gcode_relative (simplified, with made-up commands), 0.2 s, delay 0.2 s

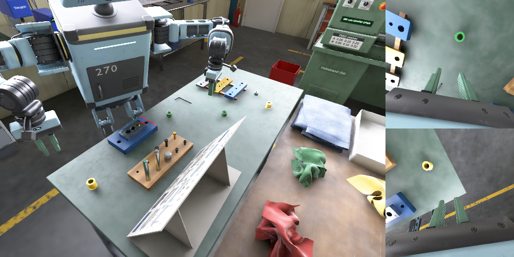R 404 -342 152, 0 0 -100, 6 -100 0, 22. L 357 367 121, 0 0 -100, 52 -85 0, 40. Base. Camera 1017 -244 660, -59 45 -67, 57 82 4

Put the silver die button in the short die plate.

T2 G91 G1 X3.2 Y46.1 Z-7.1 A-0.2 B0.1 C2.2 S39.6
